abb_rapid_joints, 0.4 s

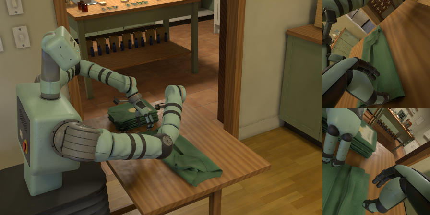R joints 75 11 -37 68 81 -87 14, 582 91 73, -1 -2 -100, 44 90 -2, 40, tips 12 13 104, 18 65 105, 3 66 105. L joints 72 73 -69 116 103 -49 1, 472 154 58, 0 -1 -100, -39 92 -1, 40, tips 13 -13 104, 18 -65 105, 3 -66 105. Torso joints 188. Base. Camera -127 -1206 903, 40 79 -45, 88 -47 -5
T_ROB_R: MoveAbsJ [74.8,11.4,-37.5,67.7,80.8,-87.0,14.0], vmax, fine, tool0;
T_ROB_R: g_MoveTo 39.6;
T_ROB_R: Set_thumb [12.5,13.4,104.1];
T_ROB_R: Set_index [17.7,65.3,105.4];
T_ROB_R: Set_middle [3.3,65.9,105.2];
T_ROB_L: MoveAbsJ [71.7,73.1,-68.6,116.0,103.0,-49.3,1.2], vmax, fine, tool0;
T_ROB_L: g_MoveTo 39.7;
T_ROB_L: Set_thumb [12.8,-13.2,104.3];
T_ROB_L: Set_index [17.7,-65.4,105.3];
T_ROB_L: Set_middle [3.5,-65.7,105.0];
Set_torso [187.8];
Set_base [0.0,0.0,0.0];

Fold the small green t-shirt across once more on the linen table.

T_ROB_R: MoveAbsJ [78.0,5.7,-37.3,55.9,83.0,-81.1,-0.3], vmax, fine, tool0;
T_ROB_R: Set_thumb [12.6,13.1,104.2];
T_ROB_R: Set_index [17.7,65.4,105.4];
T_ROB_L: MoveAbsJ [70.0,71.9,-67.3,113.4,110.1,-50.7,-11.4], vmax, fine, tool0;
T_ROB_L: g_MoveTo 39.8;
T_ROB_L: Set_thumb [12.9,-13.0,104.3];
T_ROB_L: Set_index [17.7,-65.5,105.3];
T_ROB_L: Set_middle [3.5,-65.3,105.0];
Set_base [0.1,0.0,0.0];
